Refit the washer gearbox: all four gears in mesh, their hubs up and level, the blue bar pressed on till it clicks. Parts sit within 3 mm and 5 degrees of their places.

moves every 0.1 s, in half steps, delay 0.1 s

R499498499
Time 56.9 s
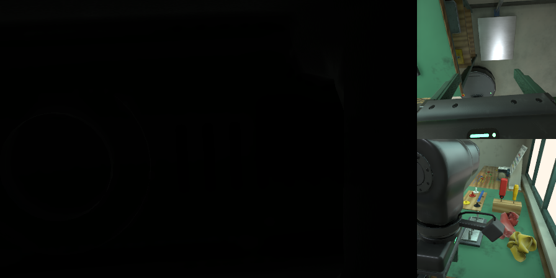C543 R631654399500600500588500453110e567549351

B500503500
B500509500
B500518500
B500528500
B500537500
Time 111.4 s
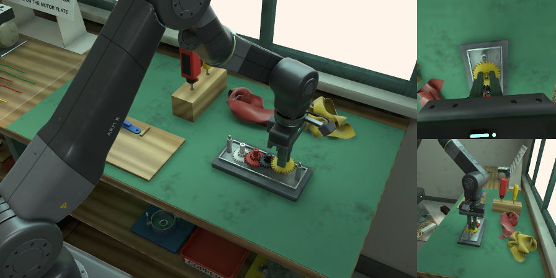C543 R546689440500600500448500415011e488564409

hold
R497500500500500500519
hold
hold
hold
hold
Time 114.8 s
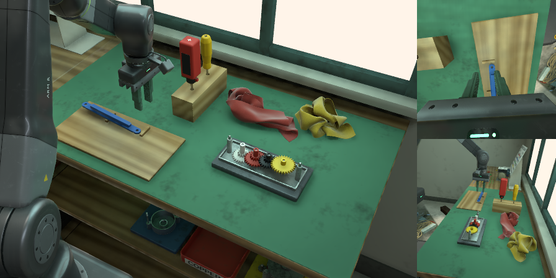C543 R455678484496600502447500415030e434553423

R417522537501500501500
R422530536503500503500
R431534531
R445536523
R461534516
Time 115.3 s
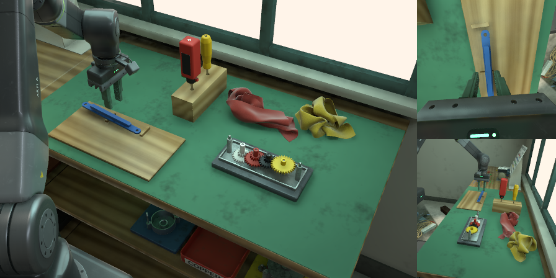C543 R434686494495600503447500415030e423560431

R478526509
R491518502
R499508499501500501500
hold
hold
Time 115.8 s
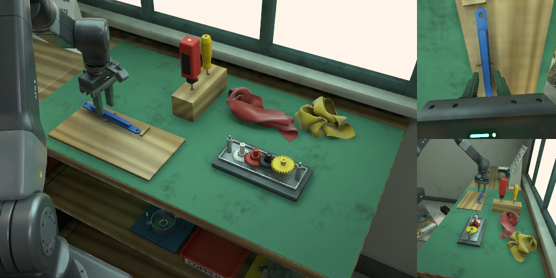C543 R430692496495600503447500415030e421563434

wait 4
R503498497
hold
R502498496
hold
hold
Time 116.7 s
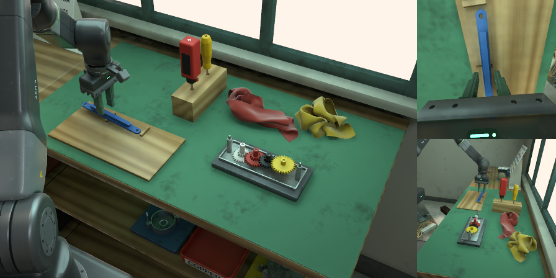C543 R430692496495600503447500415030e422563433

R500502497500500500497
R499506499500500500493
R499514499
R499520499501500501491
R499518499
R499512499
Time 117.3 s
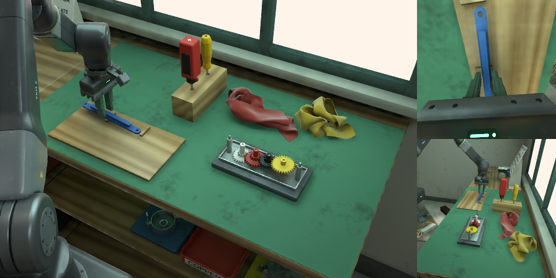C543 R429695496494600503447500415021e421565435

hold
hold
R502498496500500500478
hold
R501498499
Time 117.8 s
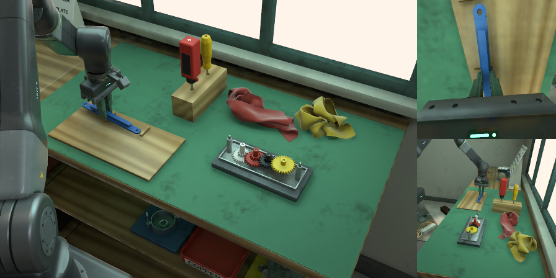C543 R429697496494600503447500415011e421566436

hold
hold
R500498497
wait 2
R500490497
R502480496
R509468492
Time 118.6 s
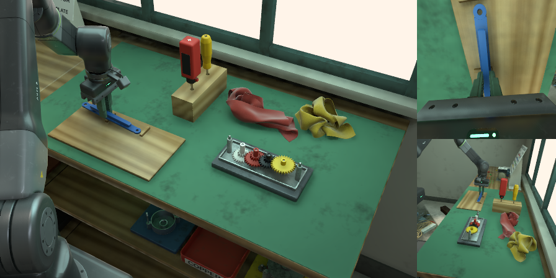C543 R429695496494600503447500415011e421565435

R519456488
R538448479499500499500
R555446469
R568452465499500499500
R573460464500498497500
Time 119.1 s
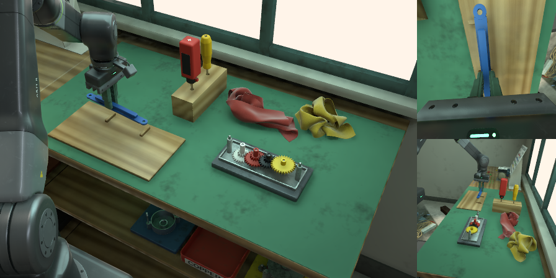C543 R439683491495600503447500415011e428556426

R575468464
R578474464497500497500
R580480463
R581484462
R584484459500498497500
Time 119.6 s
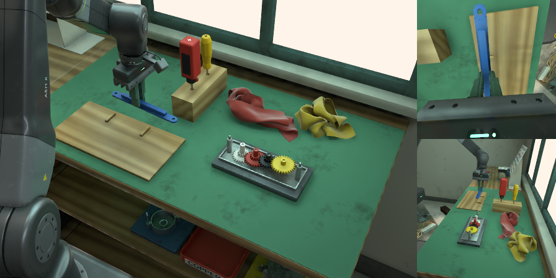C543 R460676481496600502447500415011e439551420

R586486460499498496500
R584488462
R583490463
R580492463499500499500
R578494461497498497500
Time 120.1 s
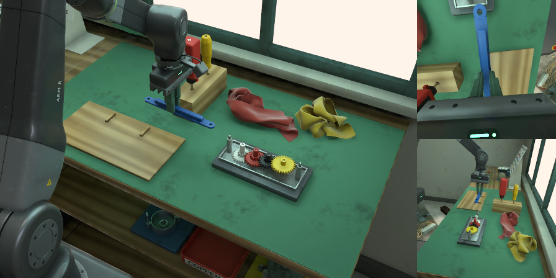C543 R484673471498600501448500414011e450549415

R580494460
R581494459
R581496459500500497500
R580500460
R577502460499500499500
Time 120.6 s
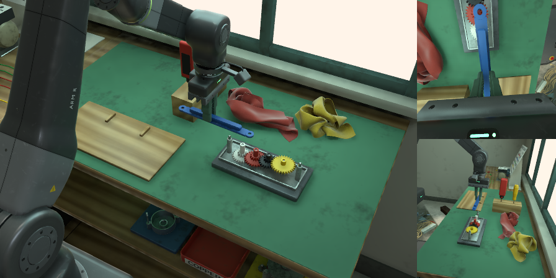C543 R506672461499600501449500414011e462550411

R577504460
R578508461
R575516464
R557522473
R535528482
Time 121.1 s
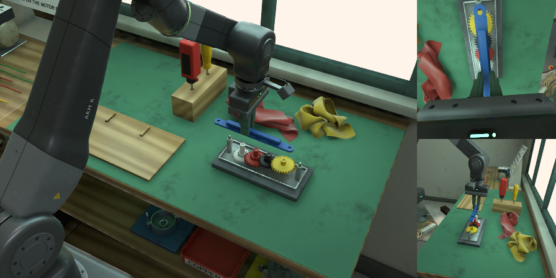C543 R528675451499600500449500414011e474555409

R516524491
R504518496
hold
R497500500
hold
